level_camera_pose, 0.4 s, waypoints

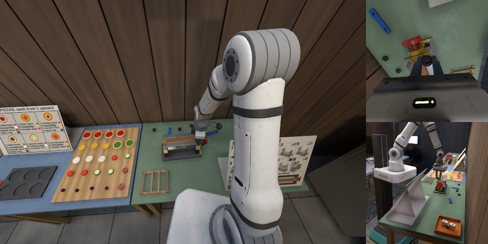R 87 660 428, 0 100 0, -10 0 -100, 25. Base. Camera 810, 0 76 65, 100 0 0
R522665357500600500490500400025 B500500500

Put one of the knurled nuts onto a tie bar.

R522665357501600500412500453000
